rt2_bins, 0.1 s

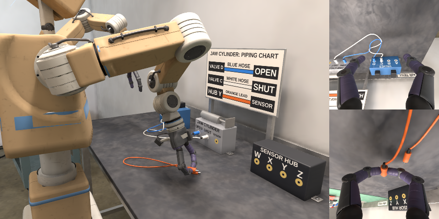R 377 -282 39, 24 -31 -92, 80 60 0, 9, tips 0 -13 130, 0 13 130. L 409 263 230, 21 0 -98, 0 100 0, 92, tips 0 54 146, 0 -54 147. Base. Camera -38 -859 426, 46 85 -25, 88 -48 1

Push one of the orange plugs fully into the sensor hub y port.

0 134 119 131 128 128 140 255 128 128 128 128 128 128 128 128 128 128 128 128 68 128 128 128 128 128 128 128 128 128
